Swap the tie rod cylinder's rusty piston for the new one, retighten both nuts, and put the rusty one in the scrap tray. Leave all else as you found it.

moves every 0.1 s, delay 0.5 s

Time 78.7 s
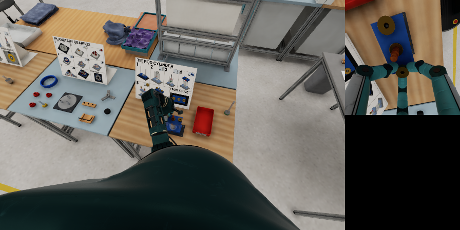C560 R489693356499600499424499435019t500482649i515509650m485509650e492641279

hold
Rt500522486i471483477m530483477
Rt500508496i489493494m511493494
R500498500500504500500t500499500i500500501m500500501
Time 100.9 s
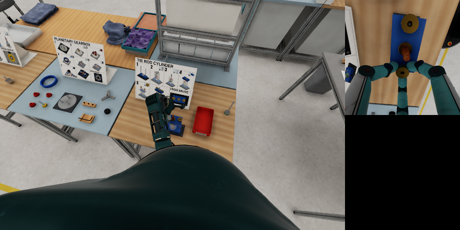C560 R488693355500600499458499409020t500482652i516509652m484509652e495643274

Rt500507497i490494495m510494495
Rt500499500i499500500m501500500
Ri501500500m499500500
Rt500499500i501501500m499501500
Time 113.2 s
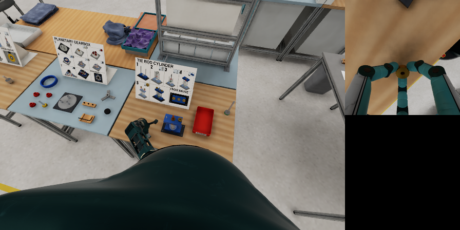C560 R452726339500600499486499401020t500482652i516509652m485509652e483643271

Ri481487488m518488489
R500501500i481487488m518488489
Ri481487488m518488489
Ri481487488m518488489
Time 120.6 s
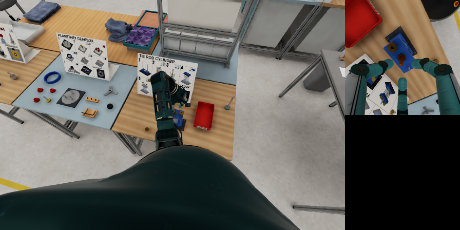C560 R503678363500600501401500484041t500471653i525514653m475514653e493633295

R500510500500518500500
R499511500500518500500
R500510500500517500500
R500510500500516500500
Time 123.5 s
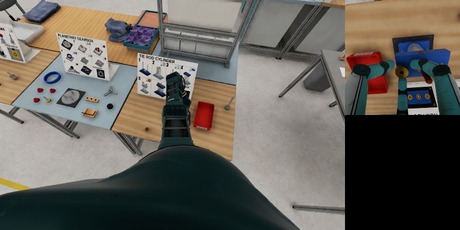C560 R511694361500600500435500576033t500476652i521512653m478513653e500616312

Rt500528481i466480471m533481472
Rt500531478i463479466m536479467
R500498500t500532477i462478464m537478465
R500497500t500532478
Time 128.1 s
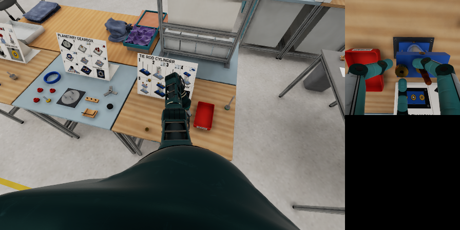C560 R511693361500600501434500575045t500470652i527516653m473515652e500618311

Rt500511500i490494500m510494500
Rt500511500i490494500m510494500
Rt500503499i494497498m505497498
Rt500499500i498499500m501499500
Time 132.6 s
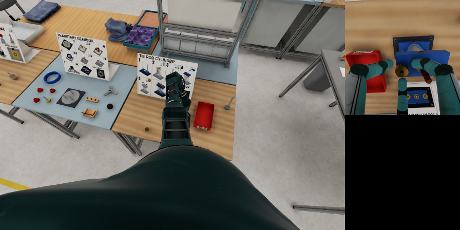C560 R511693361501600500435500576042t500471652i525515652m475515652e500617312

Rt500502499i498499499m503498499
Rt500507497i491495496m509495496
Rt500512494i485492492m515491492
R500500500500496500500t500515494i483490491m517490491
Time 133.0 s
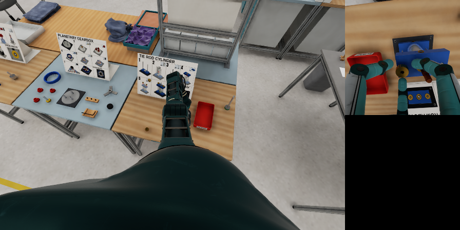C560 R511693361500600500436500577040t500472652i525514652m476514652e500616312

R500500500501477500500t500513495i485491493
R500499500501456500500t500510496i488493494m512493494
R500499500500447500500t500511496i487493494m512493494
R500500500500445500500t500512494i485491492m514492492
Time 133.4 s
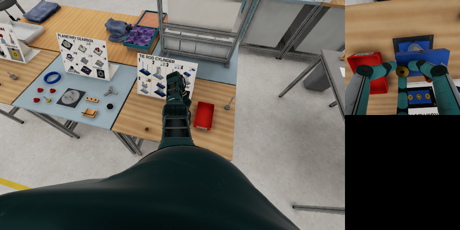C560 R511693361500600500436500576023t500480651i517510651m483510651e500616312

R500500500501445500500t500514494i483490491m517490491
R500499500501448499500t500515493i482490490m517490490
R500499500501468499500
R500499500500489500500
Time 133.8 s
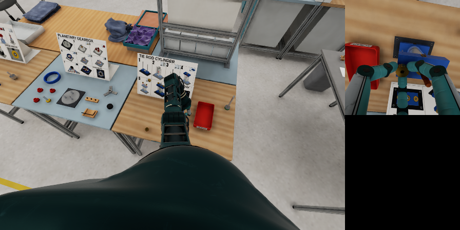C560 R511693361499600500409499542021t500481651i516509651m484509651e498627302

R500499500500498500500t500512495i485491492m515491492
Rt500509496i488493494m512493494
hold
Rt500507497i491495496m509495496
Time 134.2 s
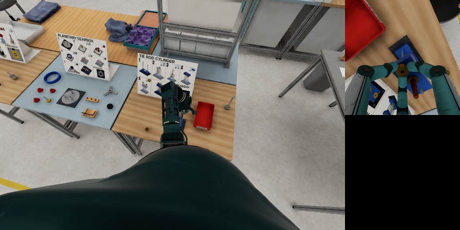C560 R511693361500600500404499473020t500482651i516509651m485509651e498636291

Rt500503499i497498499m503498499
Rt500499500i501500500m500500499
Rt500499500m499500500
R500500500t500498499i501501499m499501499
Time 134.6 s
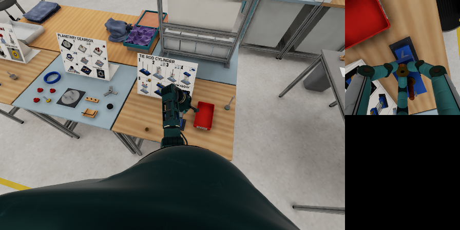C560 R511693361500600500407500463021t500481652i516509651m484509651e498637289

Rt500498500i502501500m498501500
Rt500494500i505503500m495503500
Rt500493501i507504501m493504501
Ri505503501
Rt500497500
R500500500500504500500t500498500i501501500m498501500
R500501500500523500500
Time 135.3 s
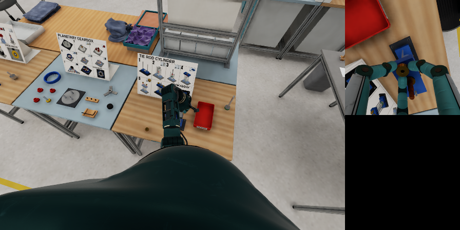C560 R511693361500600500407500463027t500478652i519511652m482511652e498637289

R500501500500544500500
R500500501500553500500
R500500501500554500500
R500500501500555500500
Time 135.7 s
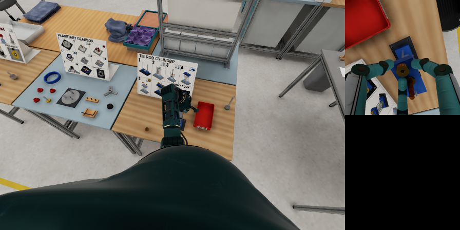C560 R511693361500600500407500464040t500472652i524514653m476514652e498637289

R501499500499552500500
R501498499499532500500
hold
R500500499500502500500
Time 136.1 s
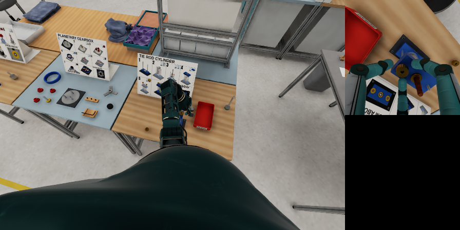C560 R511693361500600501404499526042t500471652i525514652m475514652e498627302

hold
R500500500
hold
hold
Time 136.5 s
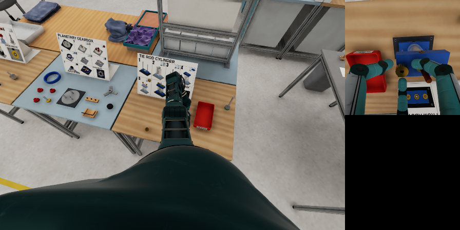C560 R511693361500600500434500575042t500471652i525514652m475514652e500617311

R500501500
R500502501
hold
hold
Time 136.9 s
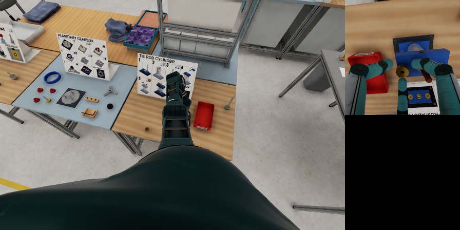C560 R511693361500600500436500577042t500471652i525514652m475514652e500617312

hold
Rt500505500i496497500m504497500
Rt500511500i491495500m509495500
Rt500512500i490494500m510494500
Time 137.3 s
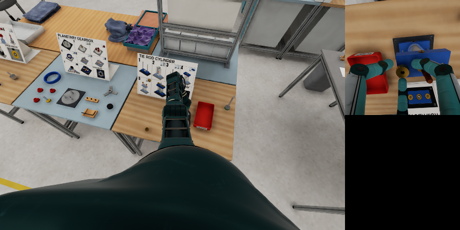C560 R511694361500600500435500576042t500471652i525514652m475514652e500616312

Rt500504499i495497498m505497498
Rt500508496i489494494m511494494
R500500500t500514492i483490489m516491490
R500499500500487500500t500513494i485491492m514492493
R500499500500465501500t500509496i489493494m510494495
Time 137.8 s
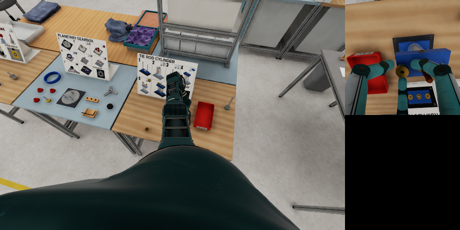C560 R511694361500600500435500576029t500478653i520512652m480512652e500616312

R500498500500450500500
R500498500501446500500t500510496i488493494m510494495
R500498500501445500500t500511495i486491493m513492494
R500498500500445500500t500513494i484490491m515491492
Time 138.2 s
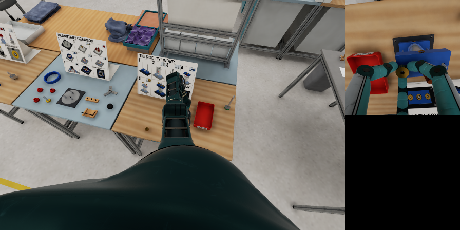C560 R511694361500600500434500575021t500481651i516509651m485509650e499618310

R500498500500457499500t500514493i483489490m516491491
R501498500501479499500i483489490
Ri483489490
hold
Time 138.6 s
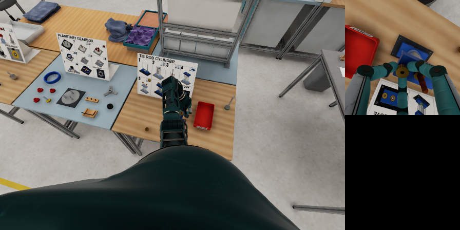C560 R511694361499600500403499522021t500481651i516509651m485509651e498629300

hold
Rt500507497i491494496m508495496
Rt500499500i499500500m501500500
Ri501500500m499500500
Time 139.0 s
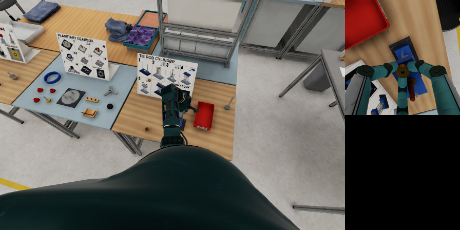C560 R511694361500600500407500463020t500482651i516509651m485509651e498637289

Rt500498500i501501500m499501500
Rt500498500i501501499m499501499
Rt500497500i501501499m498501500
Rt500493500i506503499m493504500
Ri506504501m493504501
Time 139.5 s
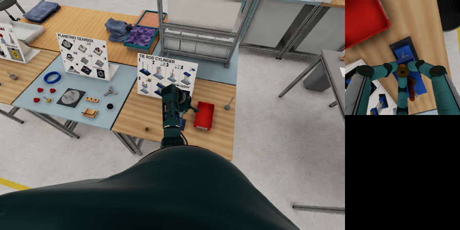C560 R511693361500600500407500463023t500480652i517510652m484509652e498637289

Rt500495501i505503501
Rm497502501
R500501499500512500500
R499501500500534501500t500499500
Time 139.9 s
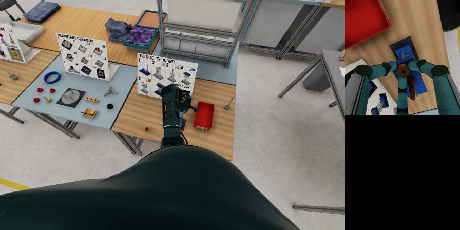C560 R511693362500600500407500463028t500478652i520511652m482510651e498637289

R499501501500550500500
R500501501499555500500
R500501501499555500500
R501500500500555500500
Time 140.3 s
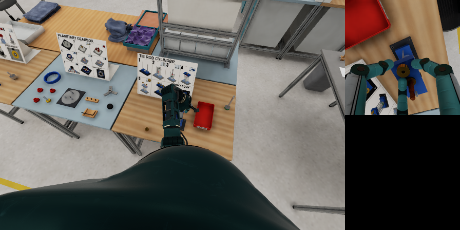C560 R511693361500600500406500465041t500472652i525514652m476514652e498637289

R501500499500543500500m499501500
R501500499499521500500
hold
hold
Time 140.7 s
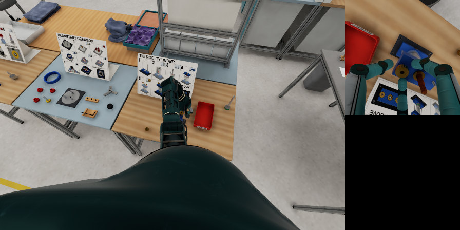C560 R511694361500600501411499546041t500471652i525514652m476514652e498624305

hold
hold
Rt500502500i498499500m502499500
Rt500508500i493496500m507496500
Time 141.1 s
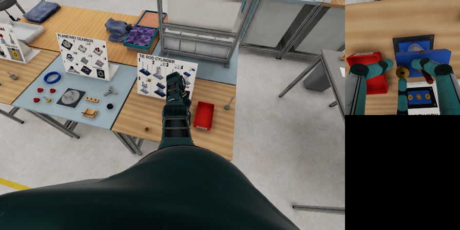C560 R511694361500600500436500576042t500471652i525514652m475515652e500616312

Rt500512500i490494500m510494500
Rt500500499i499499499m502499499
Rt500500498i497498497m506497496
hold
R500500499500496500500t500501499
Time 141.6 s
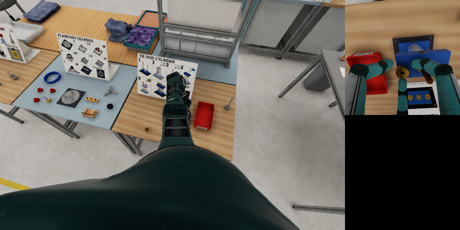C560 R511694361500600500435500576041t500472652i524514652m475515653e500616312

R500500500500477500500t500504499i496498499m506497498
R500500501500457500500t500505499i495497499m505497499
R500500500500447500500t500505499i494497498m505497499
R500499499501445500500t500505498i493496497m506497498
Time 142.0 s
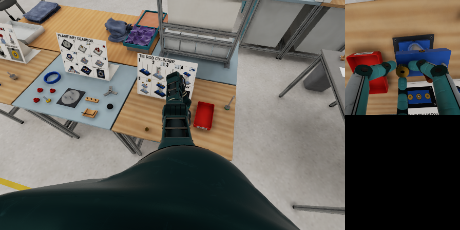C560 R511694361500600500435500576030t500477651i518511651m479512652e500616312

R501500499501445500500t500507498i491495496m507496497
R501500500500449499500t500508497i490494495m508495496
R501500500500468499500i489494495m509495496
R501500500501488500500t500508497i488493494m511494495
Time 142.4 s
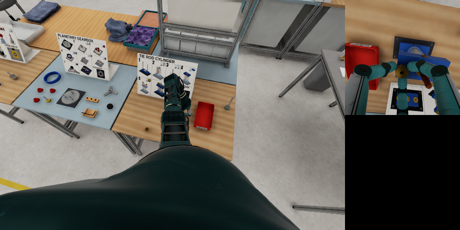C560 R511694361499600500414500551023t500479650i517510650m484509649e498623306

Rt500509496m512493494
Rt500510496i486492493m513493493
Rt500508497i489494495m510495495
Rt500502499i496498498m503498498
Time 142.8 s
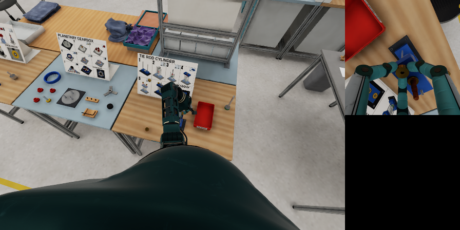C560 R511694361500600499405500467021t500481651i516509650m484509650e498636290

Rt500499500i501500500m499500500
Rt500498500i501501500m499501500
Rt500498500i501501500m499501500
Rt500497500i502501500m498501500
Rt500494500i505503500m494503500
